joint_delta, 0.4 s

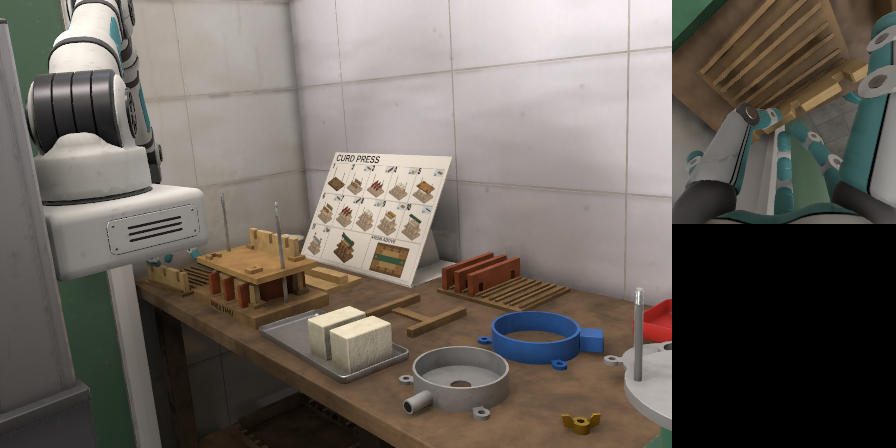R joints -59 53 85 0 41 -121, 373 520 71, 0 0 -100, -100 -1 0, 19, tips 0 -18 147, 112 -36 129, 10 14 146, -10 14 146, -112 -36 130. Torso joints 754. Base. Camera -241 -822 423, 65 73 -21, 73 -67 -9

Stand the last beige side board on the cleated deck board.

R501520494506487494500i500500500m500500499r500500500l499500500
